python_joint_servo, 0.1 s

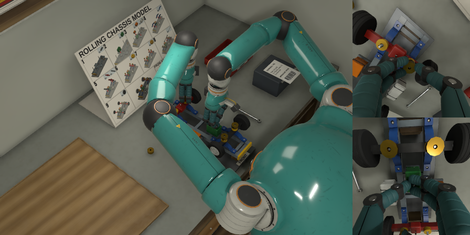R joints 119 54 -73 119 104 -89 -3, 391 -56 107, 0 0 -100, -8 100 0, 0, tips 0 -9 144, 12 4 143, -12 4 143. L joints 125 25 -78 65 -78 93 17, 536 -72 117, 0 0 -100, 64 -77 0, 11, tips 0 14 145, 12 -13 146, -12 -16 146. Torso joints 407. Base. Camera -258 808 1315, 46 -49 -74, -73 -68 -1
right.servo_j([2.071, 0.935, -1.281, 2.073, 1.812, -1.560, -0.047])
right.gripper.move(0.000)
right.move_thumb(0.000, -0.009, 0.144)
right.move_index(0.012, 0.004, 0.143)
right.move_middle(-0.012, 0.004, 0.143)
left.servo_j([2.175, 0.432, -1.363, 1.130, -1.369, 1.615, 0.290])
left.gripper.move(0.011)
left.move_thumb(0.000, 0.014, 0.145)
left.move_index(0.012, -0.013, 0.146)
left.move_middle(-0.012, -0.016, 0.146)
torso.move(0.407)
base.move(0.000, 0.000, 0.000)

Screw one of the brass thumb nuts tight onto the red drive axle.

right.servo_j([2.060, 0.929, -1.288, 2.075, 1.800, -1.546, -0.047])
right.move_thumb(0.000, -0.005, 0.143)
right.move_index(0.012, 0.005, 0.144)
right.move_middle(-0.012, 0.006, 0.145)
left.servo_j([2.162, 0.431, -1.334, 1.139, -1.391, 1.630, -0.187])
left.gripper.move(0.001)
left.move_thumb(0.000, -0.010, 0.132)
left.move_index(0.012, 0.006, 0.138)
left.move_middle(-0.012, 0.005, 0.138)
